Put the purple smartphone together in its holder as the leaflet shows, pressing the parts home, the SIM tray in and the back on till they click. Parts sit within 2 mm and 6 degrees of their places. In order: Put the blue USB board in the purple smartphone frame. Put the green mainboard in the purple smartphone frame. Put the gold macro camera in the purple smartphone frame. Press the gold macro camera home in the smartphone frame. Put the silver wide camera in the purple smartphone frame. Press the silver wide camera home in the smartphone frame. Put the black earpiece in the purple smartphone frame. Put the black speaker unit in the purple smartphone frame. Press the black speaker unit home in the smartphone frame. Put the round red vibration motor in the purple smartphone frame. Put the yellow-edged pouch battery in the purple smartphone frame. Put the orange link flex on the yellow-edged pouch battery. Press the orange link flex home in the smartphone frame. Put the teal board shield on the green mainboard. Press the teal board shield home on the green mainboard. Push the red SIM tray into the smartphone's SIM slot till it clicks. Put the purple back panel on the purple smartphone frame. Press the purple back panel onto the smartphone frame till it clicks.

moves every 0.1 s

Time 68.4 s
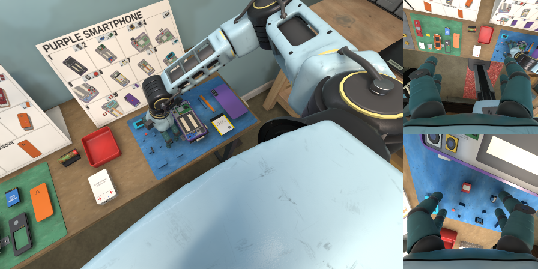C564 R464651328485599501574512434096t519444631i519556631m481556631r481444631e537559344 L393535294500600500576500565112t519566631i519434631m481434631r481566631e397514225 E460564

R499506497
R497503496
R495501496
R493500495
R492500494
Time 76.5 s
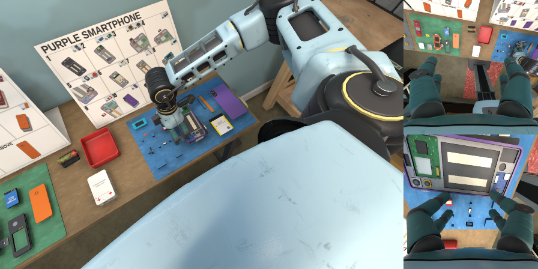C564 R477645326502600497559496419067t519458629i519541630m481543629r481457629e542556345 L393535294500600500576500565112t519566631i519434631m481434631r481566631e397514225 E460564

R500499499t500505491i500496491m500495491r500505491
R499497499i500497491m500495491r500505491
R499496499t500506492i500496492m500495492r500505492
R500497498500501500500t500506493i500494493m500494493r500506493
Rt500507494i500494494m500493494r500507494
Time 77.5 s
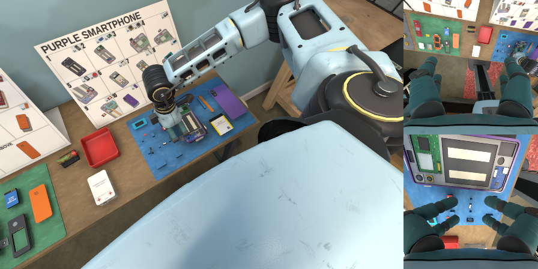C564 R475641325501600497557497418037t519474610i519528612m481527612r481473611e542555345 L393535294500600500576500565112t519566631i519434631m481434631r481566631e397514225 E460564

R488450494t500504499i500497498r500503498
R494441502500501501500t500504499i500497498m500497498r500503498
R501451524499502503500t500505499i500497498m500496498r500504499
R505470547498503505500t500505500i500497499m500496499r500505500e528488500
R508491564498504506500t500505500i500495500m500495500r500505500e528495498
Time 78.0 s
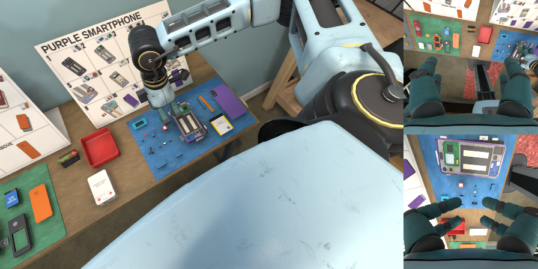C564 R473620331497600496556498417028t519480609i519524609m481523609r481478609e547547345 L393535294500600500576500565112t519566631i519434631m481434631r481566631e397514225 E460564

R508504570499504507500t500505500i500495500m500495500r500505500
R506525555500504505500t500505500i500495500m500495500r500505500
R503547532500502503500t500505500i500495500m500495500r500505500
R501560511t500505500i500495500m500495500r500505500
R500560502t500505500i500495500m500495500r500505500
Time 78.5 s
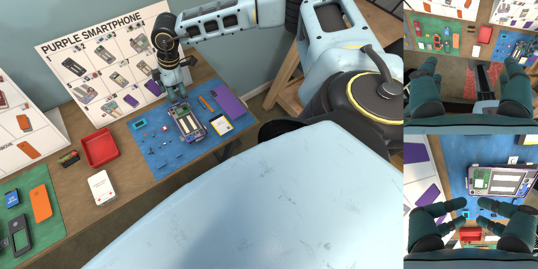C564 R474633352490599494552499415013t519488609i519517609m481516609r481485609e551552345 L393535294500600500576500565112t519566631i519434631m481434631r481566631e397514225 E460564

R500550498t500505500i500495500m500495500r500505500
R500537497t500505500i500495500m500495500r500505500
R500523497t500505500i500495500m500495500r500505500
Ri500495500m500495500r500505500
Ri500495500m500495500r500505500
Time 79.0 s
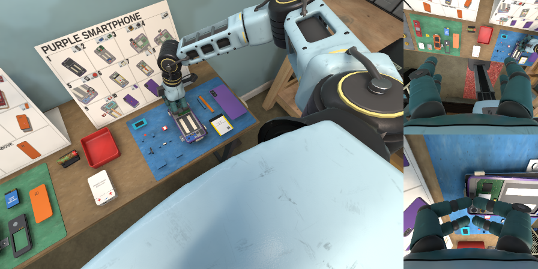C564 R474648352490599494552500415000t519495609i519510609m481509609r481492609e547559344 L393535294500600500576500565112t519566631i519434631m481434631r481566631e397514225 E460564

Ri500495500m500495500r500504500
Ri500499499m500499499r500501499
Rt500503498i500497497m500497497r500503497
R498500493t500502498i500498497m500498497r500502497
R496499484500501500500t500499499i500499499m500500499r500500499
R492498469t500496500i500501500m500502500r500497500e493497501
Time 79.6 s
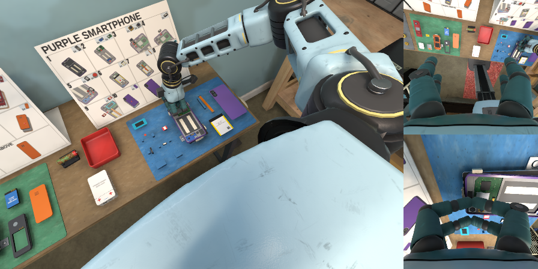C564 R474648351490599494552500415000t519496609i519508609m481507608r481494608e547559344 L393535294500600500576500565112t519566631i519434631m481434631r481566631e397514225 E460564

R488498454500502500500t500496500m500502501
R484501444500503500500
R483506440500505500500
R484511444500505500500m500501500
R487515451
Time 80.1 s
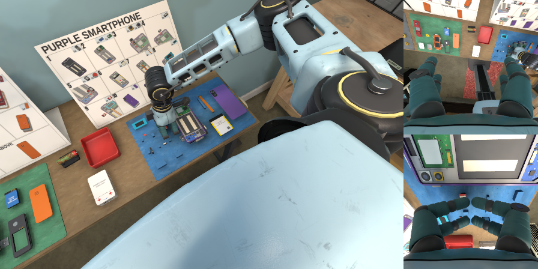C564 R467649328490599496547501412002t519491609i519509609m481509609r481491609e540560344 L393535294500600500576500565112t519566631i519434631m481434631r481566631e397514225 E460564

R490515463
R493513474
R496508485
hold
R500502497
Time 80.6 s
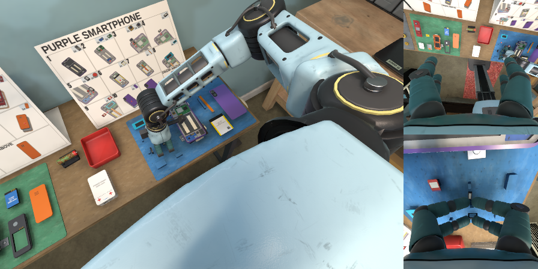C564 R464654317490599496546501411002t519491609i519509609m481509609r481491609e534564343 L393535294500600500576500565112t519566631i519434631m481434631r481566631e397514225 E460564

hold
hold
R497501500500504500500
R495501500500506499500
R495500500500506499500
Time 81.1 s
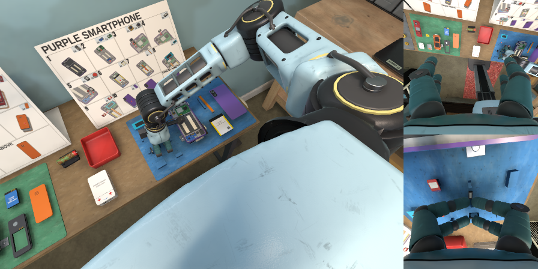C564 R463654318490599496542500409002t519491609i519509609m481509609r481491609e533565342 L393535294500600500576500565112t519566631i519434631m481434631r481566631e397514225 E460564

hold
hold
hold
R500505499
R500509498
R500512498
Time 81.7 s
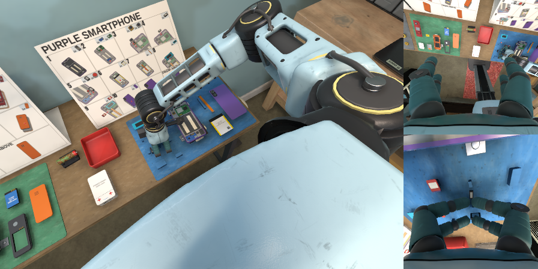C564 R463655318490599496540500409002t519491609i519509609m481509609r481491609e532566342 L393535294500600500576500565112t519566631i519434631m481434631r481566631e397514225 E460564

R499512498
R499510498
R499507499
hold
hold
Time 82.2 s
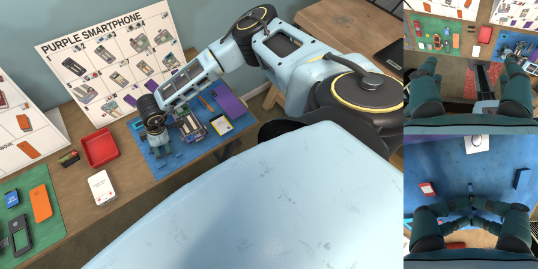C564 R462659318490599496540500409002t519491609i519509609m481509609r481491609e531568341 L393535294500600500576500565112t519566631i519434631m481434631r481566631e397514225 E460564

hold
Rt500505500m500495500r500505500
hold
Rt500501500i500499500m500499500r500501500
R500501498500499500500t500500499i500496498m500498498r500502498
Rt500502498i500492497m500495496r500505497e498496501
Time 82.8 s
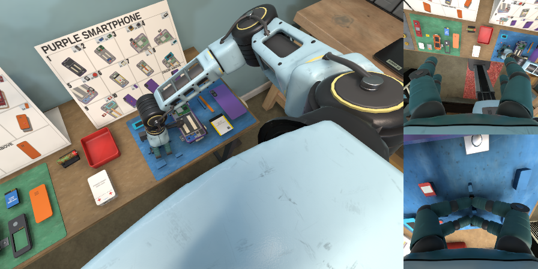C564 R462659318490599496540500409000t519494609i519509609m481507610r481493609e531568341 L393535294500600500576500565112t519566631i519434631m481434631r481566631e397514225 E460564

Ri500492496m500494496r500506496
R500500499t500504497m500494496
R501495502t500505497i500492495m500494496r500506496
R503487508m500493495
R508475521500499500500
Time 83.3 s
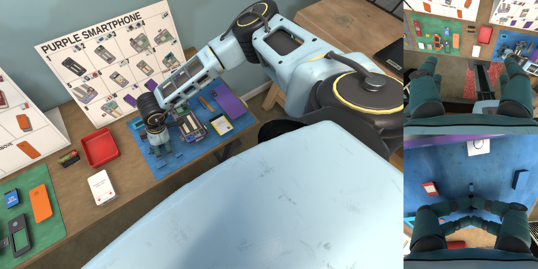C564 R463658318490599496541500409000t519494609i519507609m481506608r481494608e531565342 L393535294500600500576500565112t519566631i519434631m481434631r481566631e397514225 E460564

R512468535500497500500
R517469549500493500500
R519477557500490500500
R519490558500491500500
R517502553500493500500
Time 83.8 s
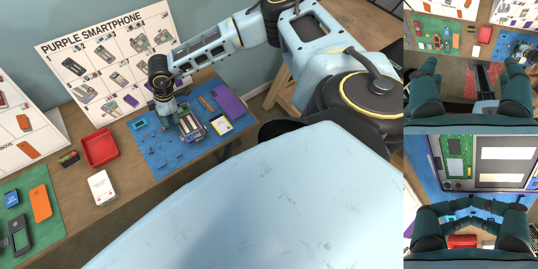C564 R470646340490599494550500414000t519494609i519507610m481506608r481494608e544558344 L393535294500600500576500565112t519566631i519434631m481434631r481566631e397514225 E460564

R513507540
R509508528501498500500
R505505514
hold
hold
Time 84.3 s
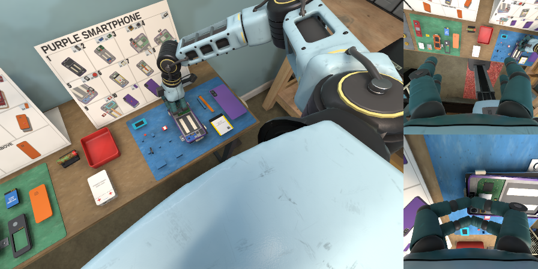C564 R474648352490599494553500416000t519494609i519507610m481506608r481494608e546559344 L393535294500600500576500565112t519566631i519434631m481434631r481566631e397514225 E460564

Ri500491493
hold
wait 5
R500503498500501499500
R500504498500502499500
R500504498500502499500
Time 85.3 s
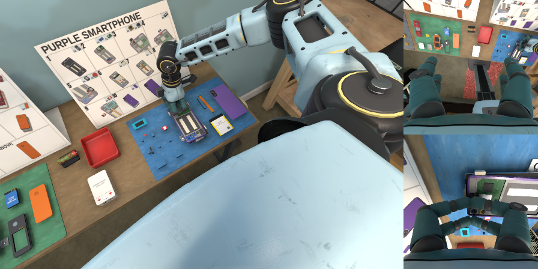C564 R474649352491599494552500415000t519494609i519507610m481506608r481494608e546559344 L393535294500600500576500565112t519566631i519434631m481434631r481566631e397514225 E460564

hold
hold
R500500499
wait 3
R500500499501501500500
R500500500501502500500
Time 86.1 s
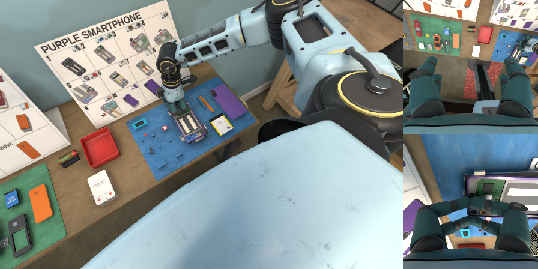C564 R474649352491599495551500414000t519494609i519507610m481506608r481494608e546559344 L393535294500600500576500565112t519566631i519434631m481434631r481566631e397514225 E460564

hold
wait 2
Rt500503498i500493495m500495497r500505497
Rt500501499i500498498m500498499r500502499
Rt500499500i500501500m500501500r500499500
Rt500497500i500503500m500503500r500497500
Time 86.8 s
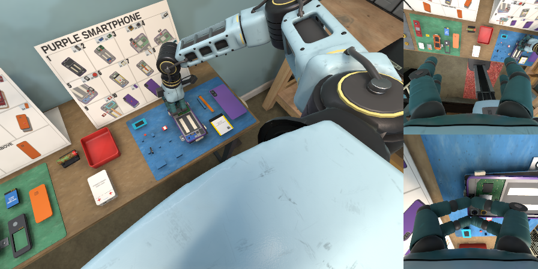C564 R474649353491600495550500413000t519494609i519508610m481506609r481494609e546559344 L393535294500600500576500565112t519566631i519434631m481434631r481566631e397514225 E460564

Ri500502500
hold
R500500498500499500500r500499500
R500499498500495500500
R501497498500489500500
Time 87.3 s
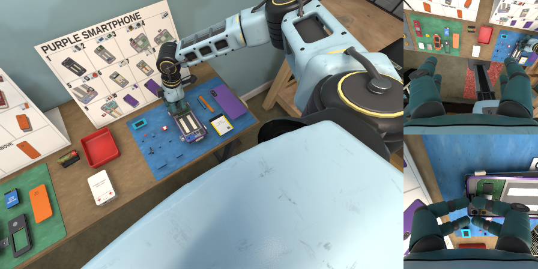C564 R474649352491599495551500414002t519491609i519509610m481509609r481491609e546559344 L393535294500600500576500565112t519566631i519434631m481434631r481566631e397514225 E460564

R503497498500479500500
R505498497499469500500
R506500497499463500500e499498500
R506501497499460500500e498498500
R506501497500459500500e495497501
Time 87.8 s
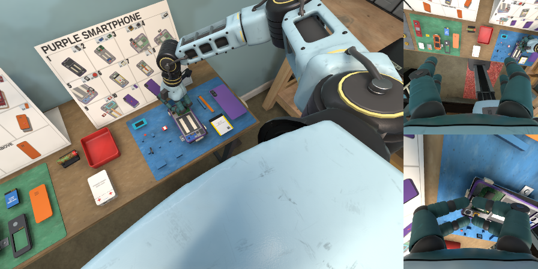C564 R476648352494599491585500447002t519491609i519509610m481509609r481491609e546558344 L393535294500600500576500565112t519566631i519434631m481434631r481566631e397514225 E460564

R506500496500459500500
R506500496499459500500
R506500496499459500500
R506500497499459500500
R506500497500460500500
